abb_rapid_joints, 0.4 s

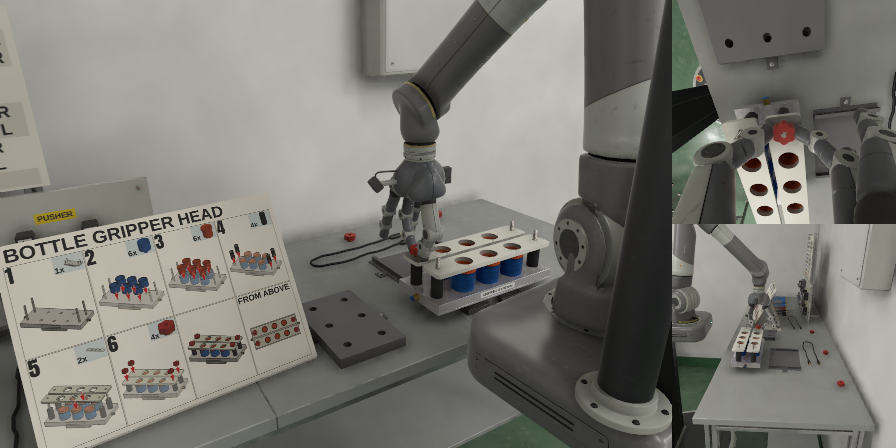R joints 22 1 26 132 -15 55 4, 422 21 130, 0 0 -100, 97 -25 0, 25, tips 0 -26 176, 30 98 175, 0 23 178, -30 96 176. Torso joints 750. Base. Camera -268 625 524, 80 -48 -36, -53 -85 -4
MoveAbsJ [22.3,0.8,26.1,131.6,-15.5,55.4,3.8], vmax, fine, tool0;
g_MoveTo 25.4;
Set_thumb [0.0,-25.7,175.5];
Set_index [30.3,98.3,175.3];
Set_middle [0.0,23.0,178.2];
Set_ring [-30.3,95.6,176.3];
Set_torso [749.9];
Set_base [0.0,0.0,0.0];

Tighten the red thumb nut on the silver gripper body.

MoveAbsJ [21.0,1.0,24.7,131.5,-15.1,55.5,48.4], vmax, fine, tool0;
g_MoveTo 10.9;
Set_thumb [0.0,-15.3,172.2];
Set_index [30.3,97.9,175.4];
Set_middle [0.0,5.7,171.3];
Set_ring [-30.3,95.2,176.5];
